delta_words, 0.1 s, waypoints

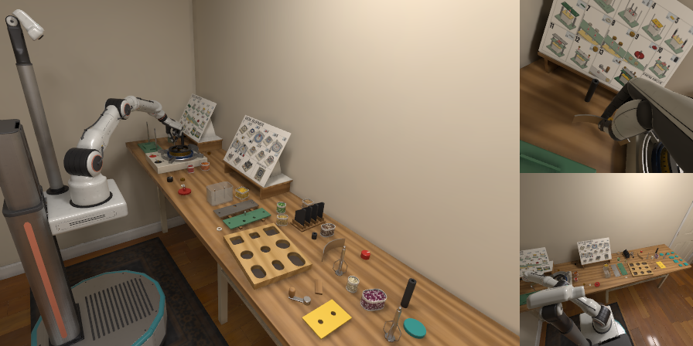R -582 671 1993, -9 98 15, 85 0 53, 0, tips 21 57 176, 23 75 178, 9 64 90, -14 60 80, -31 59 73. Base. Camera 748, 2 41 91, 100 -5 0

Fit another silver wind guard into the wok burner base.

R up 13 ccw 1t502516495i503484494m500500500r499501499l501499500 B500499500
